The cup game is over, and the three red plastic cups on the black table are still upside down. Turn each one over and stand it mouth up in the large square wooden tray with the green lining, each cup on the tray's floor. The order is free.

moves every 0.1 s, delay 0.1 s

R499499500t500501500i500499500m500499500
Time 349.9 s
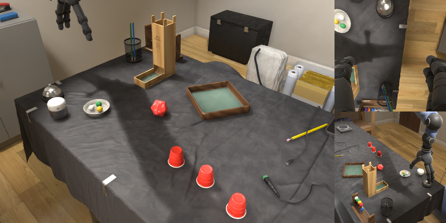C537 R408599519501600500427500569152t500408677i515590678m485590678e442498420

R505500492501497499500t500509500i500491500m500491500e504493491
R515503479502493498500t500512500i500488500m500488500e510480476
R521505471504489498500t500511500i500489500m500489500e513477467
R521505471505485498500t500508499i500490499m500490499e517491460
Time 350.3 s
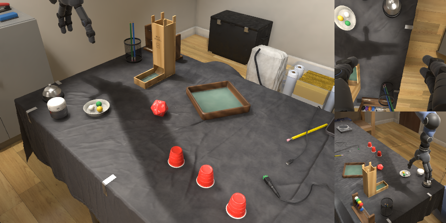C537 R413600514502600502422501563139t500418677i515580679m485580679e444493415

R522506470505483497500t500506500i500489500m500489500
R524507468505483497500t500506500i500489500m500489500
R527508466506483497500t500506500i500489500m500489500
R528508463506483498500t500507500i500489500m500489500
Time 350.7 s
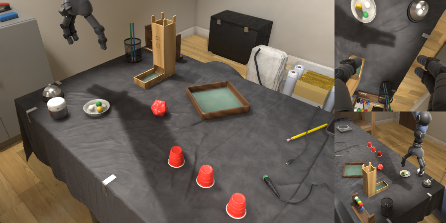C537 R424603500505599511409500541118t500427677i515567678m485567678e452491396

R530509460506483498500t500508500i500489500m500489500e516510434
R532509459507483498500t500508500i500489500m500489500e512510432
R532508459507484499500t500509500i500488500m500488500e509513430
R532509459506484499500t500509500i500488500m500488500e505514433
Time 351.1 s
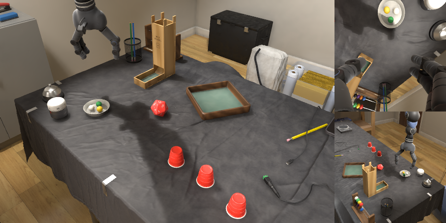C537 R440609481503597523401500513093t500437677i515552678m485552678e460496360

R533509459506484499500t500509500i500488500m500488500e501513436
R533509459506485500500t500509500i500495500m500495500e498514437
R533508460506485501500t500509500i500495500m500495500e495513441
R533509460506485501500t500511500i500497500m500497500e493513446
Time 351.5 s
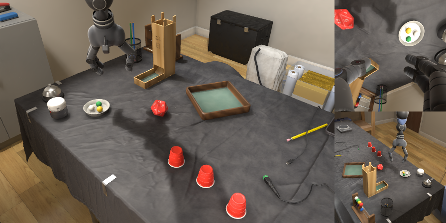C537 R453613465497595530400500492073t500447677i515543678m485543678e461500339

R533509459506485501500t500506500i500499500m500499500e492512449
R533509459506485501500t500505499i500494499m500494499
R533511459505485501500t500504500i500499500m500499500
R534511460505485501500t500505499i500496499m500496499
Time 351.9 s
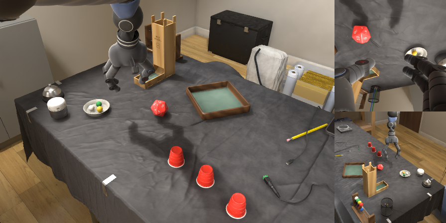C537 R468618447487592536405500468061t500455677i515539678m485539678e457504317

R534509460506485502500t500512498i500493499m500493499
R533510459506484502500t500502500i500501500m500501500e494504484
R533509460505484503500e499500495
R533509462505483503500
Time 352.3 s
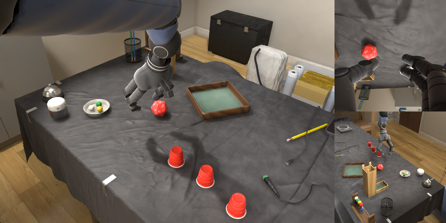C537 R486623427473588540417500444053t500461676i515537678m485537678e454507305

R532510463505483503500
R530511464504483504500t500499500
R528509467503483504500
R526508470503482504500
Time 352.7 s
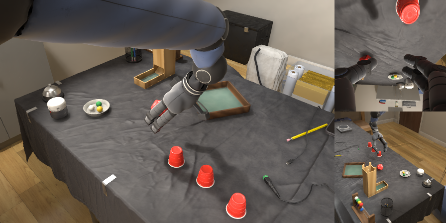C537 R500628411457583537435500424057t500459677i515539678m485539678e457508313

R522507475503483504500e513505559
R517506481502485504500e511510566
R514506484501486504500e511512575
R513506484501489503500e507512572
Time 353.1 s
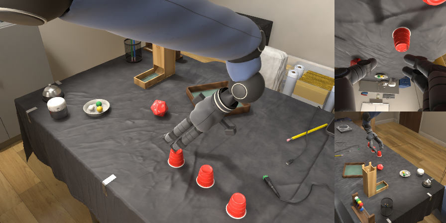C537 R508632401445578530452501412057t500459677i515539678m485539678e460509330

R512506485500493501500
R506503491
R499501497499499500500
hold
